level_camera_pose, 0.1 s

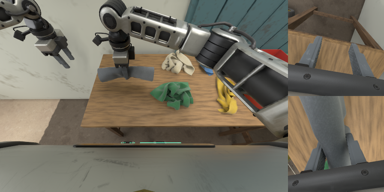R -80 325 316, 0 100 0, -1 0 100, 36. L -371 325 383, 0 100 0, -1 0 100, 50. Base. Head 0 60. Camera 1266, 0 87 50, 100 0 0
R480581329500600500499500600036 L407581346500600500499500600050 B500500500 E500500

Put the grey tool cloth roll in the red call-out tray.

R480581329500600500499500600032
